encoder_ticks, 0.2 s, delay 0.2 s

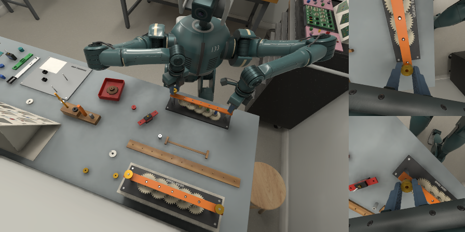R joints 114 41 -85 135 -63 92 -121, 266 -117 123, 0 0 -100, -59 80 0, 23. L joints 134 42 -115 120 -60 81 118, 357 150 127, 0 0 -100, -76 65 0, 25. Torso joints 256. Base. Camera 795 -144 785, -50 4 -86, -2 100 5
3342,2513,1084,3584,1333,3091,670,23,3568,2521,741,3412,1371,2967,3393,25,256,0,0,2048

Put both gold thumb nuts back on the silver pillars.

3340,2514,1082,3581,1333,3093,669,0,3567,2523,741,3414,1369,2967,3392,0,256,0,0,2048
